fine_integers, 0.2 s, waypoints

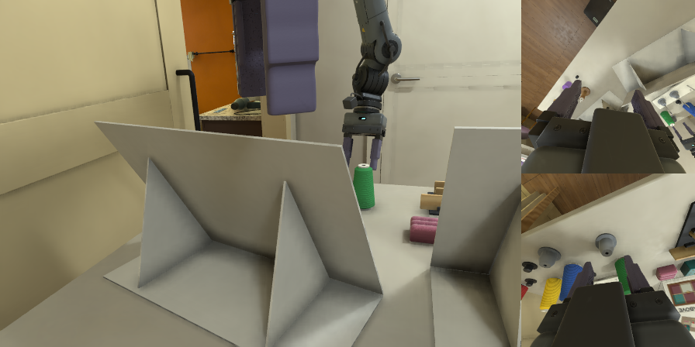R -23 -575 74, 26 28 -93, -73 68 0, 58. L 319 -26 330, 0 0 -100, 0 -100 0, 94. Base. Camera 382 242 355, -18 -93 -31, -98 21 -6
-2331,-57547,7387,-11050,25498,2189,5761,31935,-2574,33021,-31412,-1,6,9400,0,0,0

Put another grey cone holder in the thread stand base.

-2308,-57578,7407,-11140,25461,2208,5761,31931,-2575,33024,-31412,0,8,9400,-14,7,-3
